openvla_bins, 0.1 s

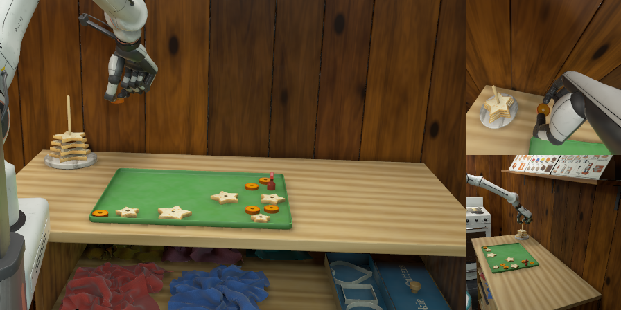R -320 -147 1731, -30 91 28, 28 -20 94, 15, tips 24 40 155, 25 90 157, 9 64 89, -14 61 80, -31 59 72. Base. Camera 573, 3 -96 -29

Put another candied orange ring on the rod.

110 123 132 128 114 123 0 128 128 128 128 128 128 128 128 128 128 128 128 128 128 128 128 128 128
